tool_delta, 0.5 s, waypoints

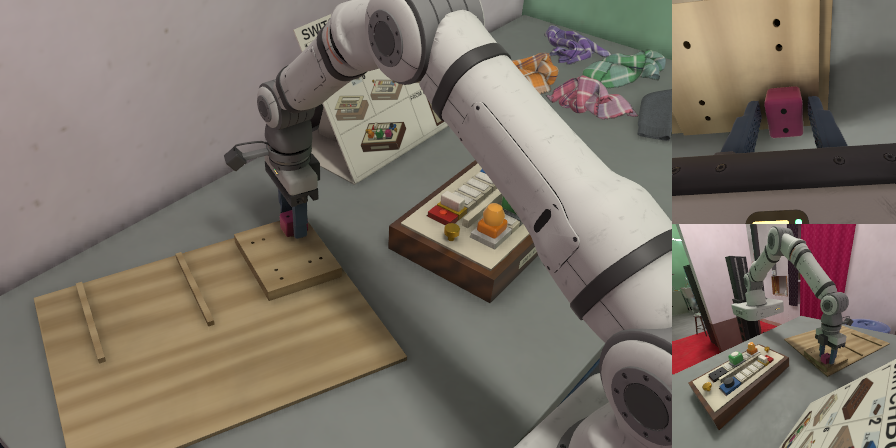R -78 740 939, 0 100 0, -43 0 90, 46. Base. Camera 788, -1 62 78, 100 1 0

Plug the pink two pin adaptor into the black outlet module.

R500500495500500500473 B500500500
